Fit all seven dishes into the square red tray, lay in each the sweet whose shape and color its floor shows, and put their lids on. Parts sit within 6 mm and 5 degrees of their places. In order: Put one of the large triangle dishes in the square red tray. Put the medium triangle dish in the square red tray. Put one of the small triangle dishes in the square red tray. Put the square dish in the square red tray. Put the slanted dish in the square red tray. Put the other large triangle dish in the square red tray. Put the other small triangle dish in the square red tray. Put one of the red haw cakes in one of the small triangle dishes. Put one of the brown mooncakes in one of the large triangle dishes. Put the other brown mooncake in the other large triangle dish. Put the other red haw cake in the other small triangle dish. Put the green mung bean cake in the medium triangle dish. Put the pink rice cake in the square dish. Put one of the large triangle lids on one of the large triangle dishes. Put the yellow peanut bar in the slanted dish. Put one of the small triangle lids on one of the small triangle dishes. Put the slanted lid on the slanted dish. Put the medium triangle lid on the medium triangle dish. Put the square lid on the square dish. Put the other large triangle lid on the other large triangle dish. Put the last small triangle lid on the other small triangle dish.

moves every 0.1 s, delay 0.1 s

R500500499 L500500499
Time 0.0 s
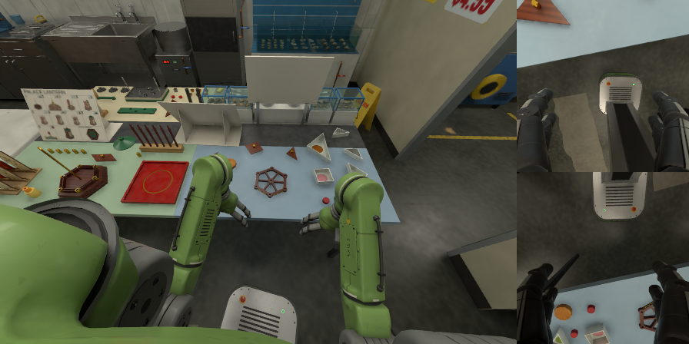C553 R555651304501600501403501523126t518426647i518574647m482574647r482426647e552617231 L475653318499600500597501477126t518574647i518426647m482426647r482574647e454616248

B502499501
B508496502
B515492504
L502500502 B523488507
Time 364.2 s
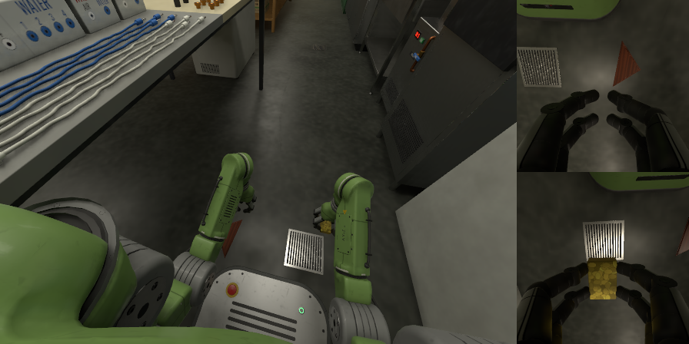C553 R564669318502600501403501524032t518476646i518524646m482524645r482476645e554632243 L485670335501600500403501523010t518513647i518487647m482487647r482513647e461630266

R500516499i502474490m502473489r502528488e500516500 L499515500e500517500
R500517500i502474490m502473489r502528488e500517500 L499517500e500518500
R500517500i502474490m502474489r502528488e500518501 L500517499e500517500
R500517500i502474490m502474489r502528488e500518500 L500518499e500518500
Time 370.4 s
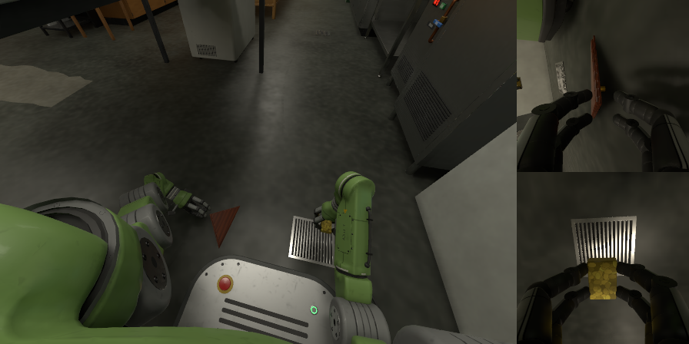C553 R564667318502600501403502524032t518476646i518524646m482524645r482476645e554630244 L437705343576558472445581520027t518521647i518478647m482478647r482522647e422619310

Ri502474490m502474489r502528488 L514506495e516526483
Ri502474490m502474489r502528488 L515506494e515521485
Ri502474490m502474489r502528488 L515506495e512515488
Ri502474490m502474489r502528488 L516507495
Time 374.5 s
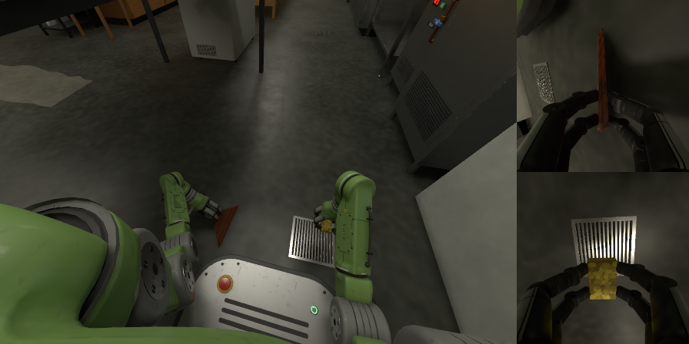C553 R564667318502600501403501524032t518476646i518524646m482524645r482476645e554630244 L453701338559578478427563527003t518508646i518489646m482489646r482508646e446642281

Ri502474490m502474489r502528488 L510484497505500512500
Ri502474490m502474489r502528488 L511483497505501512500
Ri502474490m502474489r502528488 L512482496504500512500
Ri502474490m502474489r502528488 L514480496504499512500
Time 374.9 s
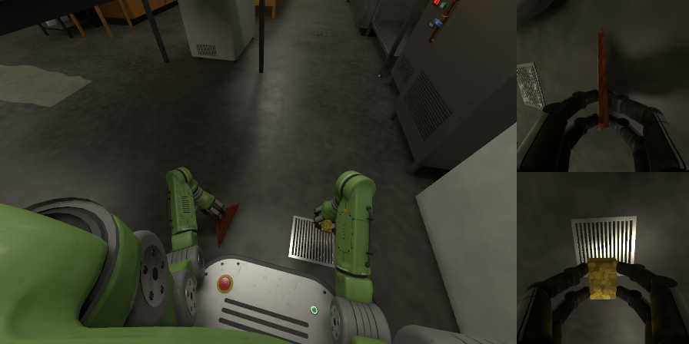C553 R564667318502600501403501524032t518476646i518524646m482524645r482476645e554630244 L457695336543589484417546531003t518508646i518489646m482489646r482508646e452643273

Ri502474490m502474489r502528488 L516479498504499512500
Ri502474490m502474489r502528488 L519478500504499512500
Ri502474490m502474489r502528488 L522476502503497511500
Ri502474490m502474489r502528488 L524475503503497511500e507491497
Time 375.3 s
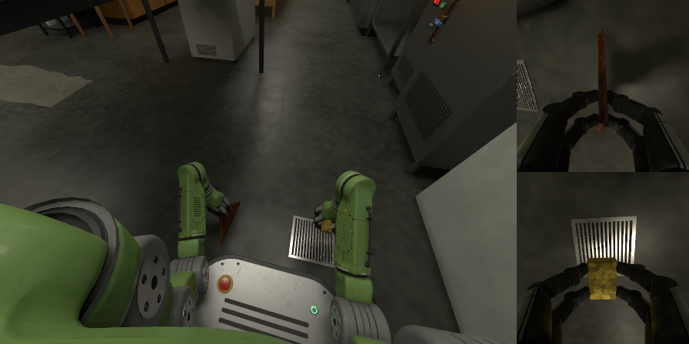C553 R564667318502600501403501524032t518476646i518524646m482524645r482476645e554630244 L464685336527596490409528530003t518508646i518489646m482489646r482508646e455642268

Ri502474490m502474489r502528488 L524474503503497510500
Ri502474490m502474489r502528488 L524474503503497510500
Ri502474490m502474489r502528488 L524475503503496510500
Ri502474490m502474489r502528488 L523475503503497510500
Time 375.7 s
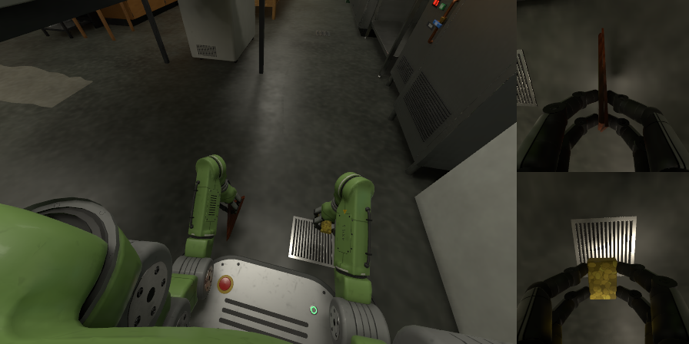C553 R564668318502600501403501524032t518476646i518524646m482524645r482476645e554631244 L474676338511599496404512526003t518508646i518489646m482489646r482508646e458639269

Ri502474490m502474489r502528488 L520478502503497508500
Ri502474490m502474489r502528488 L515483502502498506500
Ri502474490m502474489r502528488 L510488501501499504500
Ri502474490m502474489r502528488 L506493500501499502500
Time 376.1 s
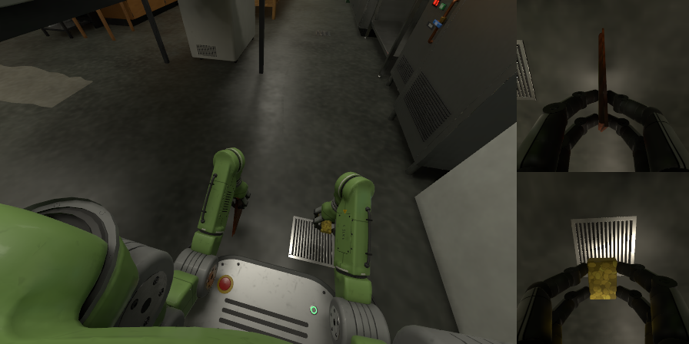C553 R564668318502600501403501524032t518476646i518524646m482524645r482476645e554631244 L480669339501600499403502524003t518508646i518489646m482489646r482508646e461634271

Ri502474490m502474489r502528488 Le500486497
Ri502474490m502474489r502528488 L500499500500500500500
Ri502474490m502474489r502528488 L500499500
Ri502474490m502474489r502528488
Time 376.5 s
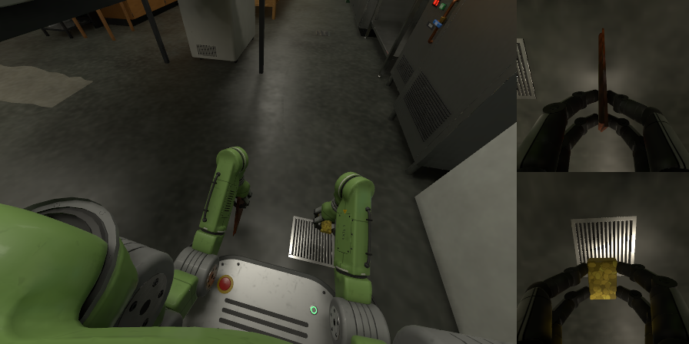C553 R564668318502600501403501524032t518476646i518524646m482524645r482476645e554631244 L481668339501600500403501523003t518508646i518489646m482489646r482508646e461633271

Ri502474490m502474489r502528488
Ri502474490m502474489r502528488
Ri502474490m502474489r502528488
Ri502474490m502474489r502528488 L500500500
Ri502474490m502474489r502528488
Ri502474490m502474489r502528488
Ri502474490m502474489r502528488
Ri502474490m502474489r502528488
Ri502474490m502474489r502528488
R500497500i502474490m502474489r502528488 L500497500t500470481i500544467m500543468r500460471
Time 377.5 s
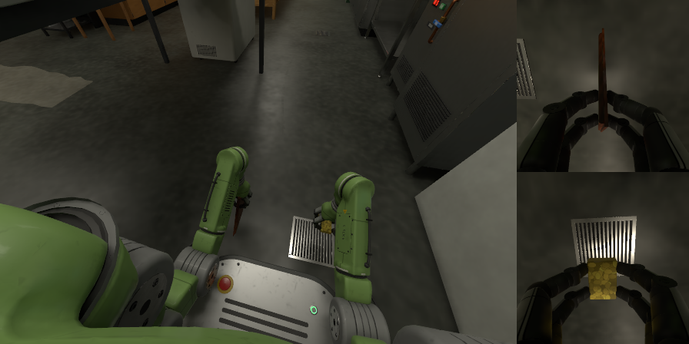C553 R564668318502600501403501524032t518476646i518524646m482524645r482476645e554631244 L481668339501600500403501523003t518508646i518489646m482489646r482508646e461633271

R500494500i502474490m502474489r502528488e500495500 L500494500e500493500
R500490499i502474490m502474489r502528488e500491500 L499490499e500490499
R500487499i502474490m502474489r502528488e500487500 L499487499e500487499
R500484500i502474490m502474489r502528488e500484500 L500484500e500484500
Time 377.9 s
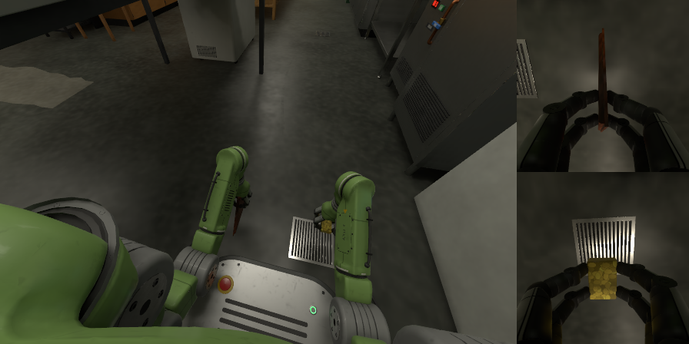C553 R564668318502600501403501524032t518476646i518524646m482524645r482476645e554630244 L480668339501600500403501523003t518508646i518489646m482490646r482508646e461633271

R500481500i502474490m502474489r502528488e500481500 L500480500e500481501
R500478500i502474490m502474489r502528488e500479500 L500477500e500479501
R500475499i502474490m502474489r502528488e500477500 L500474500e500476500
R500471500i502474490m502474489r502528488e500474501 L500472500e500473500
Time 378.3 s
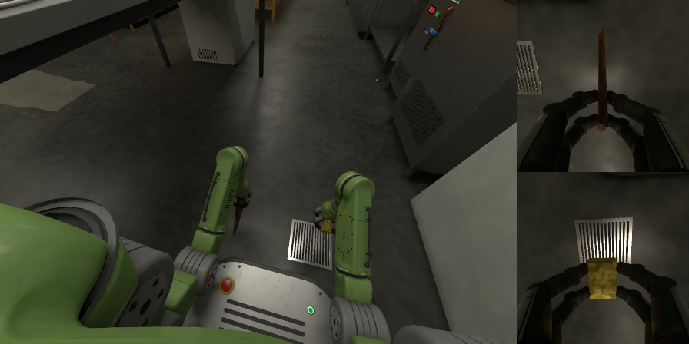C553 R564667318502600501403501524032t518476646i518524646m482524645r482476645e554630244 L480667339501600500403501523003t518508646i518489646m482490646r482508646e461632271

R500473500i502474490m502474489r502528488e500475501 L500473499e500474500
R500476500i502474490m502474489r502528488e500476500 L500476499e500476500
R500477499i502474490m502474489r502528488e500477500 L500476500e500477500
R500477499i502474490m502474489r502528488e500477500 L500476500e500477501
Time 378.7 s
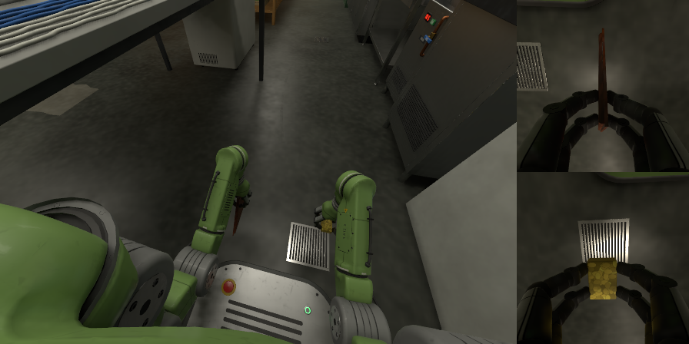C553 R564666318502600501403501524032t518476646i518524646m482524645r482476645e554630244 L480667339501600499403501523003t518508646i518489646m482490646r482508646e461632271

R500478500i502474490m502474489r502528488e500478500 L500477500e500478501
R500478500i502474490m502474489r502528488e500478500 L500478500e500478500
R500476500i502474490m502474489r502528488e500477500 L500476500e500477500
R500476499i502474490m502474489r502528488e500477500 L500476499e500477500
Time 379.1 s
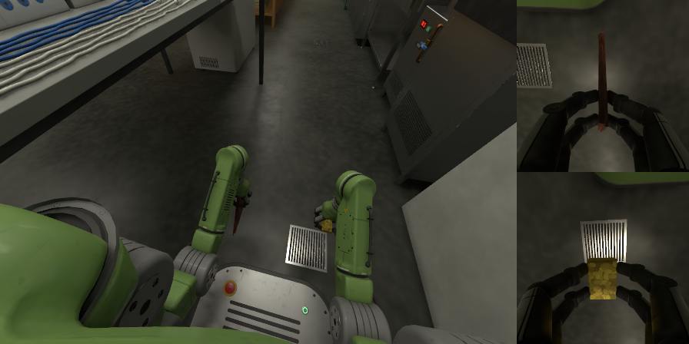C553 R564666318502600501403501524032t518476646i518524646m482524645r482476645e554630244 L480667339501600499403501523003t518508646i518489646m482490646r482508646e461632271

R500478499i502474490m502474489r502528488e500478500 L500477499e500478500
R500478500i502474490m502474489r502528488e500478500 L500477500e500478500
R499478500i502474490m502474489r502528488e500478500 L500478500e500478501
R499476500i502474490m502474489r502528488e500478500 L500477500e500477500
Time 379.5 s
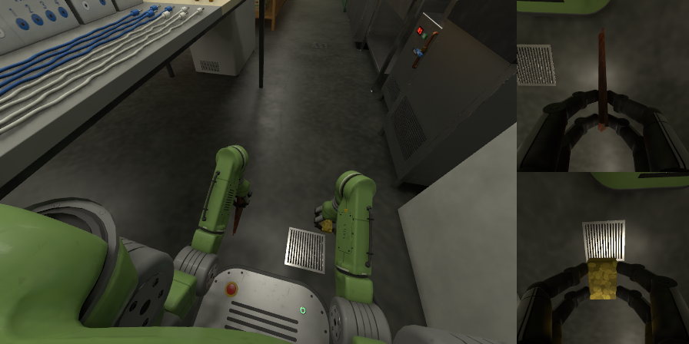C553 R564667318502600502403501524032t518476646i518524646m482524645r482476645e554630244 L481667339501600500403501523003t518508646i518489646m482490646r482508646e461632271

R500477499i502474490m502474489r502528488e500478500 L500477499e500478500
R500476500i502474490m502474489r502528488e500478500 L500476500e500477500
R500478499i502474490m502474489r502528488e500478500 L500477500e500478501
R500478500i502474490m502474489r502528488e500479500 L500478500e500479500
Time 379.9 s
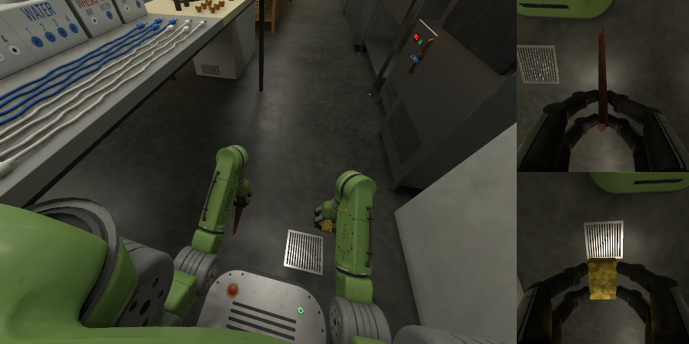C553 R564666318502600502403501524032t518476646i518524646m482524645r482476645e554630244 L481667339501600499403501523003t518508646i518489646m482490646r482508646e461631271

R500479499i502474490m502474489r502528488e500480500 L500479499e500480500
R500479500i502474490m502474489r502528488e500480500 L500479499e500480500
R500480500i502474490m502474489r502528488e500480500 L500479499e500480500
R500480500i502474490m502474489r502528488e500480500 L500479500e500480501
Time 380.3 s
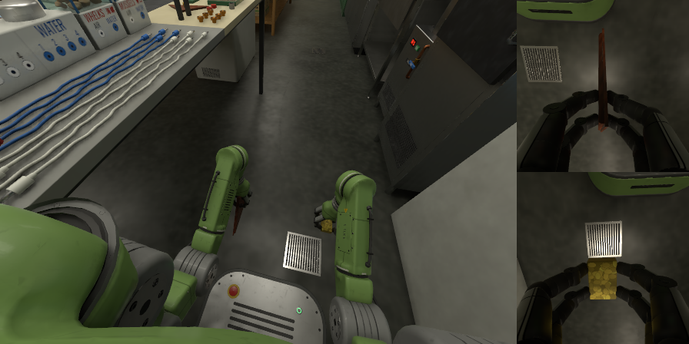C553 R564666318502600502403501524032t518476646i518524646m482524645r482476645e554630244 L481667339501600500403501523003t518508646i518489646m482490646r482508646e461632271

R500480499i502474490m502474489r502528488e500480500 L500480500e500480501
R500478499i502474490m502474489r502528488e500479500 L500478500e500479500
R500477499i502474490m502474489r502528488e500478500 L500477499e500478500
R500477500i502474490m502474489r502528488e500478500 L500477499e500477500
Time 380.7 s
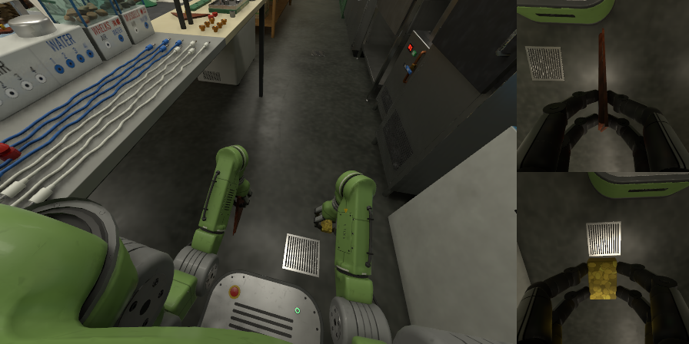C553 R564666318502600501403501524032t518476646i518524646m482524645r482476645e554630244 L481667339501600500403501523003t518508646i518489646m482490646r482508646e461631271

R500478500i502474490m502474489r502528488e500478500 L500478499e500478500
R500478500i502474490m502474489r502528488e500479500 L499478500e500479501
R500479499i502474490m502474489r502528488e500480500 L499478500e500480501
R500480499i502474490m502474489r502528488e500481500 L500479500e500480501
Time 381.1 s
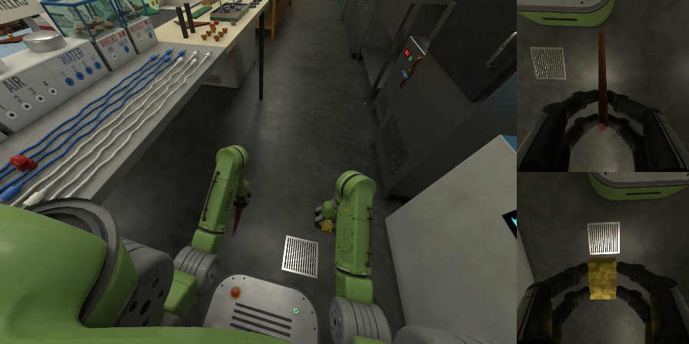C553 R564666318502600502403501524032t518476646i518524646m482524645r482476645e554630244 L480667339501600500403501523003t518508646i518489646m482490646r482508646e461631271

R500479499i502474490m502474489r502528488e500480500 L500479499e500480500
R500479499i502474490m502474489r502528488e500480500 L500479499e500480500
R499480500i502474490m502474489r502528488e500480500 L500480499e500480500
R499481500i502474490m502474489r502528488e500481500 L500480499e500481501
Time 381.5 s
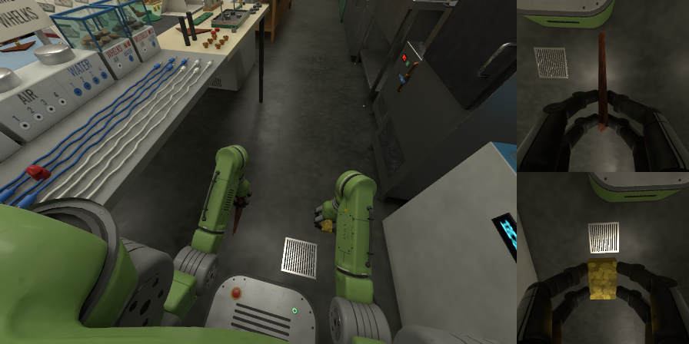C553 R564666318502600501403501524032t518476646i518524646m482524645r482476645e554630244 L480667339501600500403501523003t518508646i518489646m482490646r482508646e461631271

R500480500i502474490m502474489r502528488e500481501 L500480500e500481501
R500480499i502474490m502474489r502528488e500481500 L500480500e500481501
R500481499i502474490m502474489r502528488e500482500 L500482499e500482500
R500484499i502474490m502474489r502528488e500484500 L500484499e500484499
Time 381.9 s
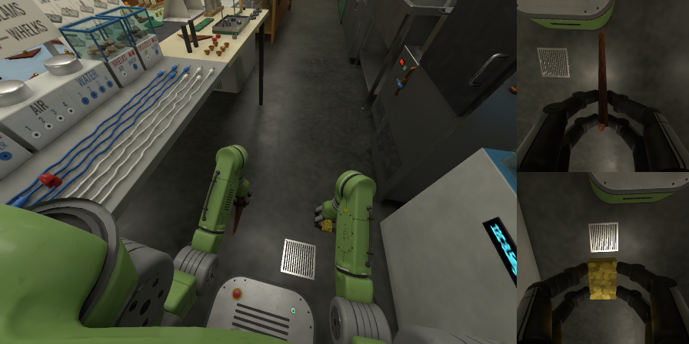C553 R564666318502600501403501524032t518476646i518524646m482524645r482476645e554630244 L481667339501600500403501523003t518508646i518489646m482490646r482508646e461631271

R500488500i502474490m502474489r502528488e500486499 L500488499e500487500
R500492500i502474490m502474489r502528488e499490499 L500491500e500491500
R500495499i502474490m502474489r502528488e500495500 Le500495500
Ri502474490m502474489r502528488
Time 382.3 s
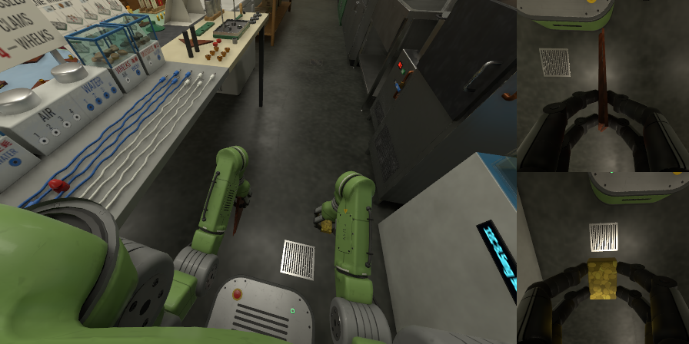C553 R564667318502600501403501524032t518476646i518524646m482524645r482476645e554630243 L481667339501600500403501523003t518508646i518489646m482490646r482508646e461632271

Ri502474490m502474489r502528488
Ri502474490m502474489r502528488
Ri502474490m502474489r502528488 Li500544466m500544467
Ri502474490m502474489r502528488
Ri502474490m502474489r502528488 L500498499
R500496499i502474490m502474489r502528488e500497500 L500495499e500496500
R500492499i502474490m502474489r502528488e500493500 L500492499e500492500
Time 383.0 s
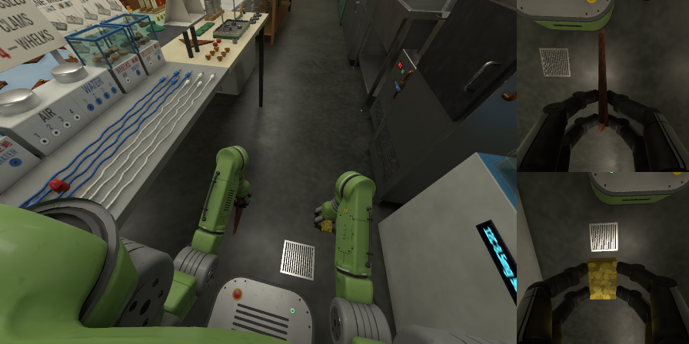C553 R564667317502600501403501524032t518476646i518524646m482524645r482476645e554630243 L481667339501600499403501523003t518508646i518489646m482490646r482508646e461631270

R500488500i502474490m502474489r502528488e500489501 L500488499e500489500
R500486500i502474490m502474489r502528488e500486501 L499486499e500487500
R499483500i502474490m502474489r502528488e500483500 L499483500e500483501
R499479499i502474490m502474489r502528488e500480500 L500479500e500480501
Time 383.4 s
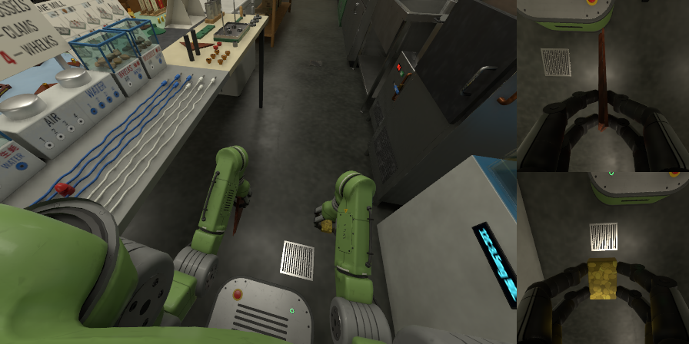C553 R564667318502600501403501524032t518476646i518524646m482524645r482476645e554629243 L480667339501600499403501523003t518508646i518489646m482490646r482508646e461631270

R500476499i502474490m502474489r502528488e500478500 L500476499e500477501
R500474499i502474490m502474489r502528488e500476501 L500473499e500475500
R500471499i502474490m502474489r502528488e500474501 L500471499e500473501
R500473500i502474490m502474489r502528488e500474501 L500473499e500474501
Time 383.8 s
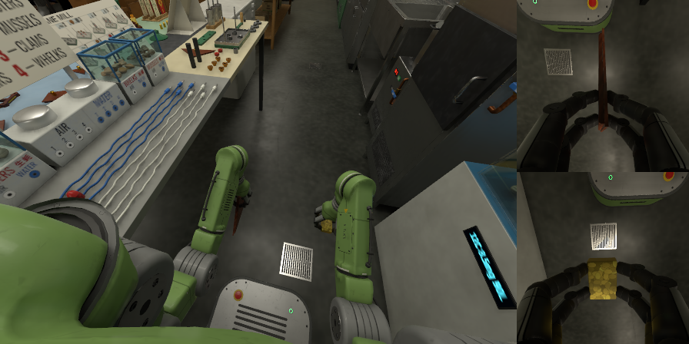C553 R564666317502600501403501524032t518476646i518524646m482524645r482476645e554629243 L480666339501600500403501523003t518508646i518489646m482490646r482508646e461631271

R500475500i502474490m502474489r502528488e500475501 L500475499e500475501
R500476499i502474490m502474489r502528488e500476500 L500476499e500476501
R500474499i502474490m502474489r502528488e500476500 L500474500e500475501
R500476499i502474490m502474489r502528488e500477500 L500475500e500476501
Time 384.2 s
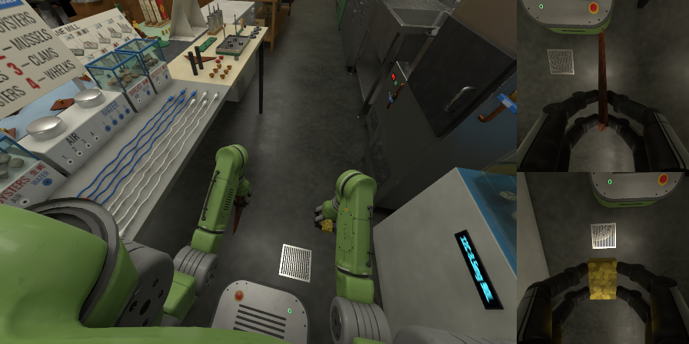C553 R564665317502600501403501524032t518476646i518524646m482524645r482476645e554629243 L481666339501600500403501523003t518508646i518489646m482490646r482508646e461630271

R500476500i502474490m502474489r502528488e500477501 L500476499e500477500
R500477499i502474490m502474489r502528488e500477501 L500477499e500477500
R500476499i502474490m502474489r502528488e500477500 L499476499e500476500
R500476499i502474490m502474489r502528488e500477500 L499476499e500476501
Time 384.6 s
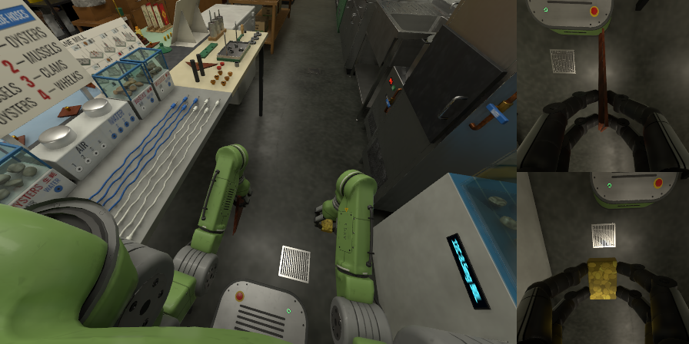C553 R564665317502600501403501524032t518476646i518524646m482524645r482476645e554629243 L480666339501600499403501523003t518508646i518489646m482490646r482508646e461630271

R499477499i502474490m502474489r502528488e500477500 L500477499e500478501
R499478499i502474490m502474489r502528488e500478500 L500478499e500479501
R500477499i502474490m502474489r502528488e500478501 L500477499e500478501
R500477500i502474490m502474489r502528488e500478501 L500477499e500477501
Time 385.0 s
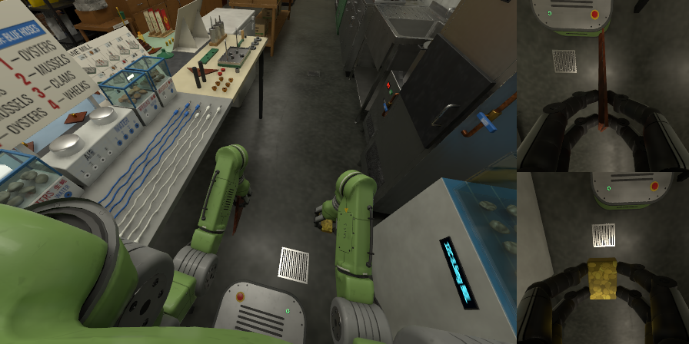C553 R564665317502600501403501524032t518476646i518524646m482524645r482476645e554629243 L480666339501600499403501523003t518508646i518489646m482490646r482508646e461630271

R500478500i502474490m502474489r502528488e500479501 L500478499e500478501
R500479499i502474490m502474489r502528488e500479500 L500479499e500479501
R500477499i502474490m502474489r502528488e500478500 L500477500e500478501
R500477499i502474490m502474489r502528488e500478500 L500477500e500478501
